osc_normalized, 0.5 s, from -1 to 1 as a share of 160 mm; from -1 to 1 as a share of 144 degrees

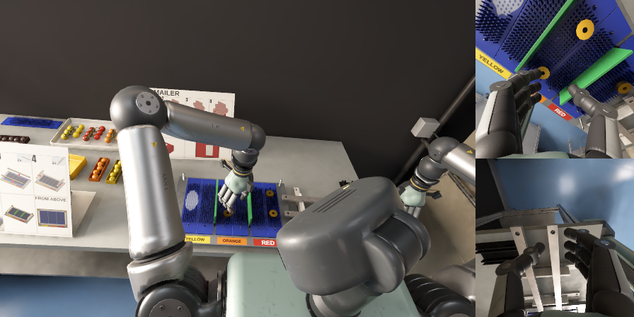R 477 -480 74, -3 1 -100, -100 -1 3, 31, tips 0 -25 145, 23 24 147, 0 23 147, -23 24 147. L 471 107 91, -1 2 -100, 63 -77 -2, 44, tips 0 32 145, 23 -30 147, 0 -30 147, -23 -30 147. Base. Camera -81 181 806, 73 -8 -68, 0 -99 11

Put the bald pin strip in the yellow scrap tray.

[-0.001, 0.000, 0.098, 0.000, 0.000, 0.000, 0.51, 0.000, 0.000, 0.000, 0.000, 0.000, 0.000, 0.000, 0.000, 0.000, 0.000, 0.000, 0.000, -0.039, 0.691, -0.003, -0.006, 0.002, -0.185, 0.30, 0.000, 0.000, 0.000, 0.000, 0.000, 0.000, 0.000, 0.000, 0.000, 0.000, 0.000, 0.000, 0.000, 0.000, 0.000]
